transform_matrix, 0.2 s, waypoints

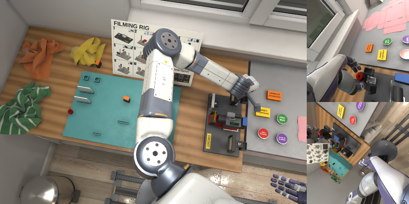R 364 -129 278, -47 88 4, 19 15 -97, 96, tips 15 -12 123, 21 106 124, 4 106 125, -13 107 122, -28 104 102. L 576 183 165, -1 0 -100, -98 17 1, 37, tips 15 -21 124, 24 -72 126, 6 -73 126, -10 -40 66, -21 -39 59. Base. Camera 38 188 1139, 21 23 -95, 74 -68 0
right matrix: 0.862 0.191 -0.470 0.364 0.449 0.146 0.882 -0.129 0.237 -0.971 0.040 0.278; gripper: 0.096; thumb: 0.015 -0.012 0.123; index: 0.021 0.106 0.124; middle: 0.004 0.106 0.125; ring: -0.013 0.107 0.122; little: -0.028 0.104 0.102
left matrix: -0.175 -0.985 -0.008 0.576 -0.985 0.175 0.000 0.183 0.002 0.008 -1.000 0.165; gripper: 0.037; thumb: 0.015 -0.021 0.124; index: 0.024 -0.072 0.126; middle: 0.006 -0.073 0.126; ring: -0.010 -0.040 0.066; little: -0.021 -0.039 0.059
base: 0.000 0.000 0.000

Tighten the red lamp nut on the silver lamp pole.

right matrix: 0.861 0.189 -0.472 0.365 0.449 0.153 0.880 -0.130 0.239 -0.970 0.047 0.278
left matrix: 0.325 -0.946 -0.003 0.577 -0.946 -0.325 0.003 0.182 -0.004 0.002 -1.000 0.165; thumb: 0.016 -0.021 0.124; index: 0.024 -0.073 0.126; little: -0.022 -0.039 0.059
base: 0.000 0.001 0.000
